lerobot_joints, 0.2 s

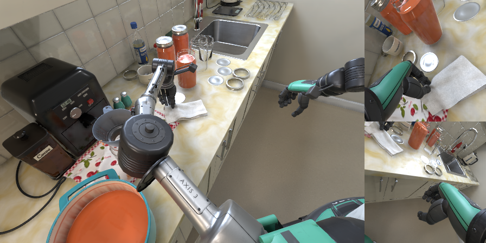R joints 89 56 -68 133 -117 89 -116, 439 -119 104, -1 0 -100, 99 14 -1, 36, tips 15 21 124, 21 72 125, 4 72 125, -13 73 122, -27 75 109. L joints 115 35 -118 60 103 -61 21, 664 260 41, -26 1 -97, -96 4 26, 2, tips 12 -33 125, 21 -49 125, 4 -51 126, -12 -47 122, -27 -49 109. Torso joints 228. Camera 99 322 576, 64 -11 -76, -25 -97 -7
{"right_j1.pos": 89.0, "right_j2.pos": 56.2, "right_j3.pos": -67.6, "right_j4.pos": 132.6, "right_j5.pos": -117.0, "right_j6.pos": 89.2, "right_j7.pos": -115.9, "right_grip.pos": 37, "right_thumb_x.pos": 15.3, "right_thumb_y.pos": 21.4, "right_thumb_z.pos": 124.5, "right_index_x.pos": 21.0, "right_index_y.pos": 72.3, "right_index_z.pos": 125.1, "right_middle_x.pos": 3.9, "right_middle_y.pos": 72.3, "right_middle_z.pos": 125.3, "right_ring_x.pos": -12.5, "right_ring_y.pos": 72.8, "right_ring_z.pos": 121.6, "right_little_x.pos": -27.3, "right_little_y.pos": 74.8, "right_little_z.pos": 109.5, "left_j1.pos": 114.8, "left_j2.pos": 34.6, "left_j3.pos": -117.9, "left_j4.pos": 60.2, "left_j5.pos": 103.2, "left_j6.pos": -60.9, "left_j7.pos": 20.9, "left_grip.pos": 2, "left_thumb_x.pos": 12.3, "left_thumb_y.pos": -32.8, "left_thumb_z.pos": 125.0, "left_index_x.pos": 20.7, "left_index_y.pos": -48.6, "left_index_z.pos": 125.0, "left_middle_x.pos": 4.2, "left_middle_y.pos": -51.0, "left_middle_z.pos": 126.2, "left_ring_x.pos": -12.2, "left_ring_y.pos": -47.1, "left_ring_z.pos": 122.0, "left_little_x.pos": -27.0, "left_little_y.pos": -49.1, "left_little_z.pos": 108.8, "t1.pos": 228.1}

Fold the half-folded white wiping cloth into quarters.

{"right_j1.pos": 89.0, "right_j2.pos": 56.3, "right_j3.pos": -67.5, "right_j4.pos": 132.5, "right_j5.pos": -116.9, "right_j6.pos": 89.2, "right_j7.pos": -116.0, "right_grip.pos": 37, "right_thumb_x.pos": 15.3, "right_thumb_y.pos": 21.4, "right_thumb_z.pos": 124.5, "right_index_x.pos": 20.7, "right_index_y.pos": 73.0, "right_index_z.pos": 124.8, "right_middle_x.pos": 3.8, "right_middle_y.pos": 72.9, "right_middle_z.pos": 125.4, "right_ring_x.pos": -12.1, "right_ring_y.pos": 72.7, "right_ring_z.pos": 121.2, "right_little_x.pos": -27.7, "right_little_y.pos": 74.5, "right_little_z.pos": 109.3, "left_j1.pos": 114.6, "left_j2.pos": 36.0, "left_j3.pos": -118.5, "left_j4.pos": 62.4, "left_j5.pos": 101.3, "left_j6.pos": -57.0, "left_j7.pos": 22.4, "left_grip.pos": 0, "left_thumb_x.pos": 16.8, "left_thumb_y.pos": -52.9, "left_thumb_z.pos": 118.7, "left_index_x.pos": 19.7, "left_index_y.pos": -39.0, "left_index_z.pos": 121.6, "left_middle_x.pos": 4.3, "left_middle_y.pos": -45.0, "left_middle_z.pos": 122.7, "left_ring_x.pos": -12.2, "left_ring_y.pos": -46.9, "left_ring_z.pos": 121.9, "left_little_x.pos": -27.0, "left_little_y.pos": -49.0, "left_little_z.pos": 108.8, "t1.pos": 228.0}
